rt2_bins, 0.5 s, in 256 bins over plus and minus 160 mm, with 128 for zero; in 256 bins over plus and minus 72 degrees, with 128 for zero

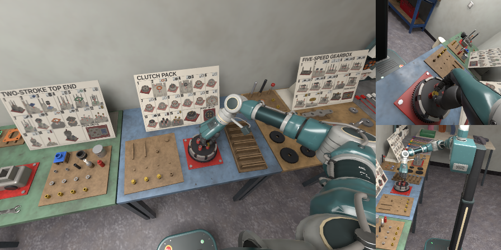R 467 -178 904, 0 -2 -100, -19 98 -2, 0, tips 14 36 125, 16 58 125, 6 43 69, -9 40 61, -21 39 54. Base. Head -11 53. Camera 126 -19 1528, 59 -11 -80, -19 -98 0

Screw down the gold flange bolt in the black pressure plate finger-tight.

0 128 129 128 128 128 46 255 128 128 128 128 128 128 128 128 124 127 129 125 127 129 127 128 128 128 128 128
